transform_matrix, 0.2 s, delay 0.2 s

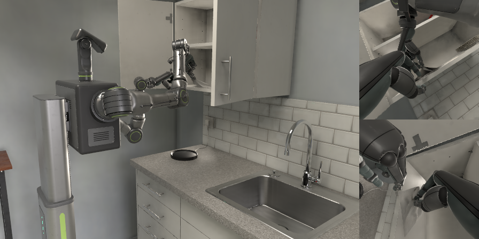R 761 93 1440, 53 -20 -83, 43 90 6, 0, tips 16 46 149, 22 60 149, 8 53 75, -12 51 66, -26 50 60. L 679 121 1386, 81 -26 -53, -50 16 -85, 16, tips 18 -32 148, 18 -80 150, 7 -52 88, -12 -48 79, -26 -47 71. Camera -367 -1329 1530, 57 80 -20, 81 -58 0
right matrix: -0.731 0.434 0.527 0.761 0.389 0.899 -0.201 0.093 -0.561 0.058 -0.826 1.440; gripper: 0.000; thumb: 0.016 0.046 0.149; index: 0.022 0.060 0.149; middle: 0.008 0.053 0.075; ring: -0.012 0.051 0.066; little: -0.026 0.050 0.060
left matrix: -0.310 -0.503 0.807 0.679 -0.951 0.164 -0.263 0.121 0.000 -0.848 -0.529 1.386; gripper: 0.016; thumb: 0.018 -0.032 0.148; index: 0.018 -0.080 0.150; middle: 0.007 -0.052 0.088; ring: -0.012 -0.048 0.079; little: -0.026 -0.047 0.071

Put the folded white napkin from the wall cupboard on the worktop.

right matrix: -0.731 0.434 0.527 0.758 0.389 0.899 -0.201 0.088 -0.561 0.058 -0.826 1.440; thumb: 0.019 0.062 0.143; index: 0.023 0.045 0.143; little: -0.026 0.050 0.061
left middle: 0.008 -0.052 0.088; ring: -0.013 -0.048 0.079; little: -0.025 -0.047 0.071
